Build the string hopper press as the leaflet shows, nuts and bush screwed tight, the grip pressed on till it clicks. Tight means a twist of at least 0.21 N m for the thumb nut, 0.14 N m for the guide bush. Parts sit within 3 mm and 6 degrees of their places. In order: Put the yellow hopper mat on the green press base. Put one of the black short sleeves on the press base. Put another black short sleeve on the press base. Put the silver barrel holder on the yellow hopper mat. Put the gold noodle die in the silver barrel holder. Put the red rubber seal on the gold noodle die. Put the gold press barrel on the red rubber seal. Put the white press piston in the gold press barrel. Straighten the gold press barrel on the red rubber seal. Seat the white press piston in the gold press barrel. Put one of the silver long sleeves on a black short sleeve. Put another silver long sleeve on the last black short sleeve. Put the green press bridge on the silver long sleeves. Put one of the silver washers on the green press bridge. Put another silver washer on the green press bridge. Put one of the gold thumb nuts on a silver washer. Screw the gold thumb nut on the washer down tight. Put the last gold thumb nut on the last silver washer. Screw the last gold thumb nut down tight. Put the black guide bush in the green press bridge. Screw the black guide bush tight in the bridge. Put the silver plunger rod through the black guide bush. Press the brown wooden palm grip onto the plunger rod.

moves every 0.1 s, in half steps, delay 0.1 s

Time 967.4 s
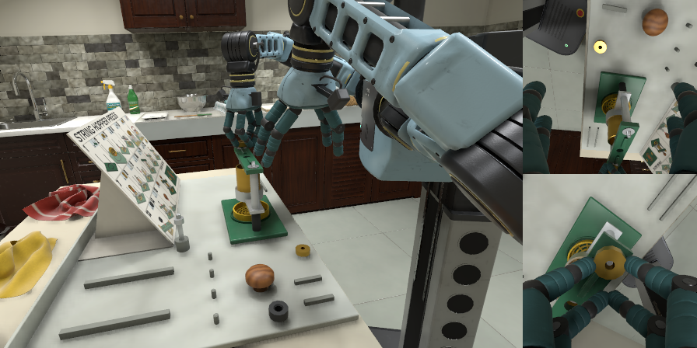C520 R490544436499600501570500572023t518481630i519520631m481504629r481493629e526489504 L517533373489597523407498463112t518566631i519434631m481433631r481566631e552519303

R495496497500550500500
R495496497500550500500
R495498497501550502500
R496498499501548502500
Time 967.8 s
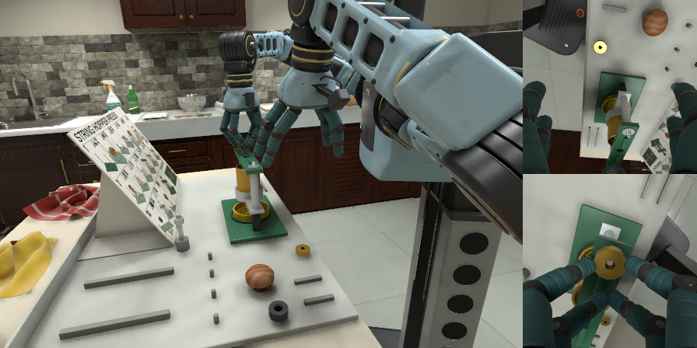C520 R489544435500600501588499548023t518481630i519520631m481504629r481493629e526488502 L517533373489597523407498463112t518566631i519434631m481433631r481566631e552519303

R496498499501548502500
R496498499500550500500
R496498501500550500500
R494498502500550500500e505486488
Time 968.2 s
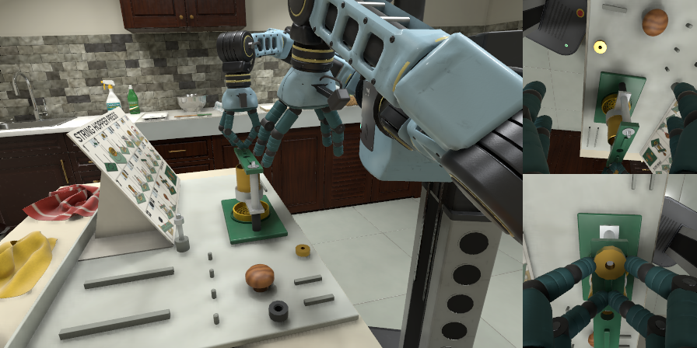C520 R488544435500600502598500521023t518481630i519520631m481504629r481493629e527487501 L517533373489597523407498463112t518566631i519434631m481433631r481566631e552519303

R494498502502550499500
R494498502502550499500
R495498504500550500500
R497498503500540500500
